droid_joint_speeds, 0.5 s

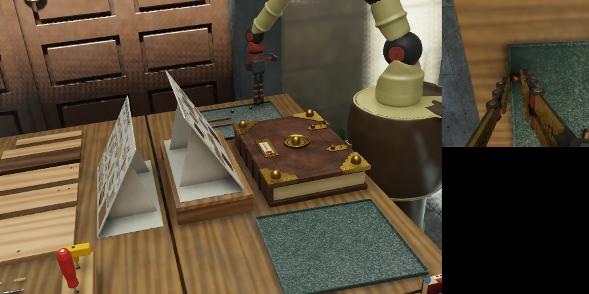R joints 62 26 32 81 0 40 -48, 322 -542 905, 0 0 -100, 23 97 0, 19. Torso joints 259. Base. Camera 1263 1250 1720, -34 -82 -46, -91 42 -7

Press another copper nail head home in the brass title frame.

[-0.01, 0.01, 0.02, 0.01, 0.00, -0.04, 0.01, 0.86, 0.000, 0.000, 0.000, 0.000]
